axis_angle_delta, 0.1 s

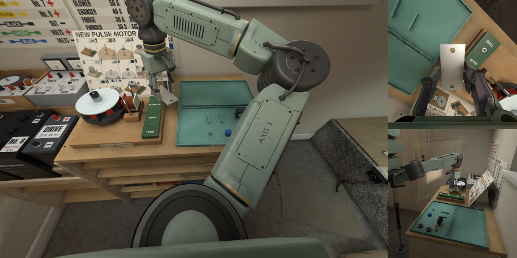R 673 83 148, -1 0 -100, -60 80 1, 49. Base. Head -3 52. Camera 232 -4 468, 62 -4 -78, -6 -100 0

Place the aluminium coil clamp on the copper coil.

position: 0.5 5.7 2.0; rotation: -0.01 -0.03 -1.00 14.8; gripper: 3.8
base: 0.0 0.0 0.0
head: 0.2 -0.1
